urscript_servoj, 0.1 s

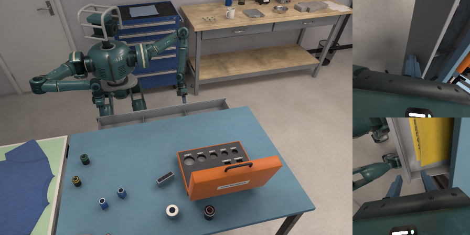R joints 102 35 -101 130 -85 81 4, 311 -93 842, 0 0 -100, 100 -1 0, 50. L joints 31 117 -91 131 144 16 -146, 267 464 736, 64 0 -77, 77 -1 64, 0. Torso joints 270. Base. Camera 1543 155 1857, -71 14 -69, 21 98 -3
servoj([1.7734, 0.6095, -1.7543, 2.2685, -1.4864, 1.4152, 0.0749]) # right
rq_move(140) # right
servoj([0.5497, 2.0494, -1.5941, 2.2797, 2.5079, 0.2802, -2.5434]) # left
rq_move(255) # left
set_torso([0.270])
set_base([0.000, 0.000, 0.0000])

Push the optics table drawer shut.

servoj([1.7757, 0.6100, -1.7517, 2.2676, -1.4814, 1.4172, 0.0733]) # right
servoj([0.3959, 2.0206, -1.4177, 2.2575, 2.5536, 0.2995, -2.5148]) # left
set_torso([0.269])
